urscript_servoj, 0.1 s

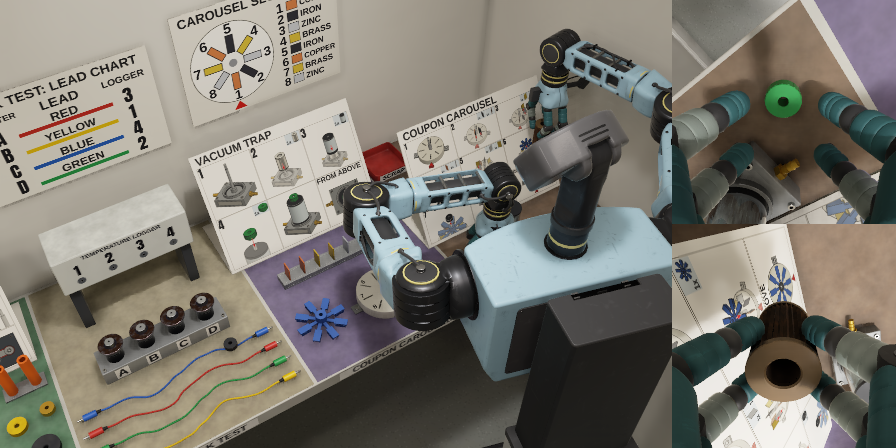R joints 106 34 -106 61 105 -90 -156, 595 -260 217, 0 1 -100, -100 -3 0, 21, tips 18 -19 130, 19 18 130, -19 19 130, -19 -20 130. L joints 80 10 -95 99 -101 85 159, 375 -46 67, 0 0 -100, 36 93 0, 39, tips 18 27 131, 19 -27 131, -19 -28 131, -19 28 131. Torso joints 704. Base. Camera -628 509 1315, 69 -13 -71, -24 -97 -5
servoj([1.8468, 0.5922, -1.8496, 1.0696, 1.8325, -1.5699, -2.7230]) # right
rq_move(208) # right
set_thumb([0.018, -0.019, 0.130]) # right
set_index([0.019, 0.018, 0.130]) # right
set_middle([-0.019, 0.019, 0.130]) # right
set_ring([-0.019, -0.020, 0.130]) # right
servoj([1.3964, 0.1810, -1.6622, 1.7261, -1.7678, 1.4749, 2.7700]) # left
rq_move(167) # left
set_thumb([0.018, 0.027, 0.131]) # left
set_index([0.019, -0.027, 0.131]) # left
set_middle([-0.019, -0.028, 0.131]) # left
set_ring([-0.019, 0.028, 0.131]) # left
set_torso([0.704])
set_base([0.000, 0.000, 0.0000])

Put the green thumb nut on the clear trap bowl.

rq_move(242) # right
set_thumb([0.018, -0.012, 0.128]) # right
set_index([0.021, 0.008, 0.127]) # right
set_middle([-0.017, 0.007, 0.126]) # right
set_ring([-0.017, -0.008, 0.126]) # right
servoj([1.3649, 0.1704, -1.6915, 1.6990, -1.8013, 1.4427, 2.7632]) # left
rq_move(191) # left
set_thumb([0.018, 0.021, 0.131]) # left
set_index([0.019, -0.023, 0.131]) # left
set_middle([-0.019, -0.022, 0.131]) # left
set_ring([-0.019, 0.021, 0.131]) # left
